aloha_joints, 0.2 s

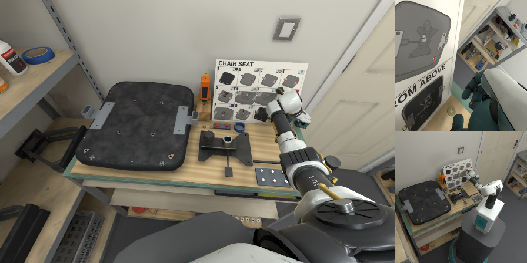R joints 31 36 47 -8 -76 83, 426 -667 40, 0 -2 -100, -16 -99 2, 15, tips 17 26 106, 17 68 108, 6 44 74, -10 40 66, -21 39 60. Torso joints 381. Base. Head -20 50. Camera 73 -32 677, 59 -22 -78, -34 -94 0
[0.544, 0.624, 0.827, -0.137, -1.332, 1.441, 0.16, 0.017, 0.026, 0.106, 0.017, 0.068, 0.108, 0.006, 0.044, 0.074, -0.010, 0.040, 0.066, -0.021, 0.039, 0.060, 0.381, 0.000, 0.000, 0.000, -0.348, 0.873]

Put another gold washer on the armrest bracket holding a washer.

[0.552, 0.618, 0.805, -0.144, -1.317, 1.444, 0.16, 0.017, 0.026, 0.106, 0.017, 0.068, 0.108, 0.006, 0.044, 0.075, -0.010, 0.040, 0.066, -0.021, 0.039, 0.059, 0.381, 0.000, 0.000, 0.000, -0.347, 0.873]
